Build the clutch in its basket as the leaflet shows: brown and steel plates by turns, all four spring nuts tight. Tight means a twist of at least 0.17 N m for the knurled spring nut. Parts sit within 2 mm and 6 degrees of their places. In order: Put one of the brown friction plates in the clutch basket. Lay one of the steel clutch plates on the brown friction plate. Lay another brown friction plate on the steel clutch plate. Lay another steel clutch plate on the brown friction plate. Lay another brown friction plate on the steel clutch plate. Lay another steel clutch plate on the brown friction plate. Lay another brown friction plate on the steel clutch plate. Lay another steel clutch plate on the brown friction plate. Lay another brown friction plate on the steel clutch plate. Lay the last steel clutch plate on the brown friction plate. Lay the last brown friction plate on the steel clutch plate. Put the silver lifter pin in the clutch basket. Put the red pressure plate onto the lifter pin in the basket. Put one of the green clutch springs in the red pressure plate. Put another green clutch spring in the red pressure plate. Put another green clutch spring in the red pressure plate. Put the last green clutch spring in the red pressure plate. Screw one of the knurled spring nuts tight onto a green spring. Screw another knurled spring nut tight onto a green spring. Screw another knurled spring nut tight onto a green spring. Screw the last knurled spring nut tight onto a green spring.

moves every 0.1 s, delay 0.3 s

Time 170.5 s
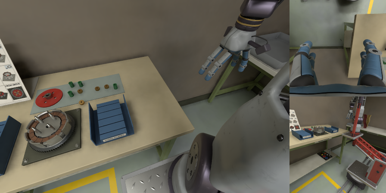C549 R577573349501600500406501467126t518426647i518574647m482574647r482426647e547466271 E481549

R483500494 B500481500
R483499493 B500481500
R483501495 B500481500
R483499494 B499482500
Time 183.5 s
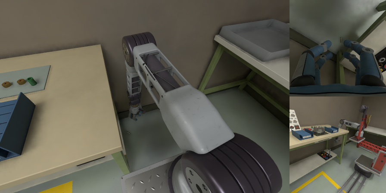C549 R488713385500600500445500417030t518477647i518523646m482523647r482477646e500560360 E481549

R500518500e500518500
R500518500e500518499
R500520500e500521499
R500524499e500524499
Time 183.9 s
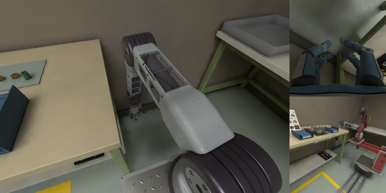C549 R488713385500600500445500417030t518477647i518523646m482523647r482477646e500560360 E481549

R500522500e500522498
R500522500e500522498
R501521500e501522498
R500521499e501521497
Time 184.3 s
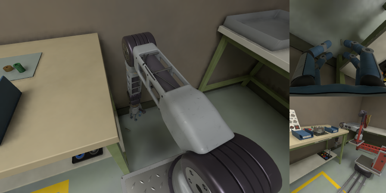C549 R488713385500600500445500417030t518477647i518523646m482523647r482477646e500560360 E481549

R500521499e501522497
R500521499e501522496
R501523500e501524496
R500523500e502525496
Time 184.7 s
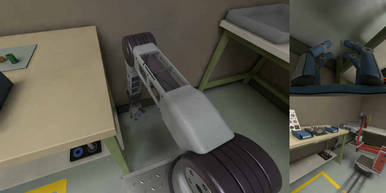C549 R487712386500600500445500417030t518477647i518523646m482523647r482477646e500558361 E481549

R500524500e501525495
R500523500e502525495
R500523500e502525494
R500524500e502526494
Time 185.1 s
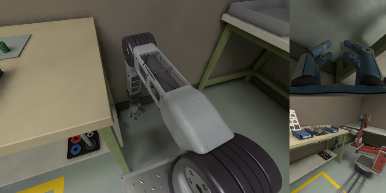C549 R487712388500600500445500417030t518477647i518523646m482523647r482477646e500560361 E481549

R500522500e502524494
R500522500e502524494
R500520500e502522493
R500520500e503523493
